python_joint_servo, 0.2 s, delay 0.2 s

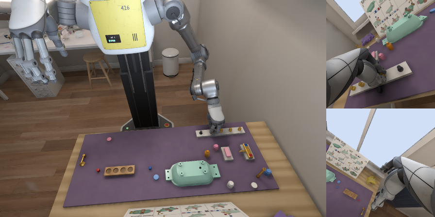R joints 96 55 -52 107 -103 100 -111, 555 -90 568, 0 0 -100, 100 0 0, 104, tips 9 -10 133, 25 112 135, 7 113 135, -11 113 131. L joints -21 31 -9 119 5 -54 32, 422 420 40, 8 2 -100, -98 -17 -8, 4, tips 16 -36 135, 25 -55 136, 7 -59 135, -11 -46 60. Torso joints 841. Base. Camera 947 163 780, -69 1 -72, 6 100 -5
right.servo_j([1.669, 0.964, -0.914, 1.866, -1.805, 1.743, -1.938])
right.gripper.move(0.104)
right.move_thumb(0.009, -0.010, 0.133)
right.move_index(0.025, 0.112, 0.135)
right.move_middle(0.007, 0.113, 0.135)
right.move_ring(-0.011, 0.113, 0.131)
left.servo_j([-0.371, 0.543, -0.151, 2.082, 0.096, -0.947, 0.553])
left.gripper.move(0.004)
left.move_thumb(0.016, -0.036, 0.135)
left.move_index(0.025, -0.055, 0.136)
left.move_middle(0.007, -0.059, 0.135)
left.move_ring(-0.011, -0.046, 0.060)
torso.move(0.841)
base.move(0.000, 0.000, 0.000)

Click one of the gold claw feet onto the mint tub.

left.servo_j([-0.371, 0.547, -0.147, 2.105, 0.098, -0.971, 0.559])
left.gripper.move(0.000)
left.move_thumb(0.017, -0.050, 0.131)
left.move_index(0.024, -0.052, 0.134)
left.move_middle(0.007, -0.055, 0.133)
left.move_ring(-0.011, -0.045, 0.061)
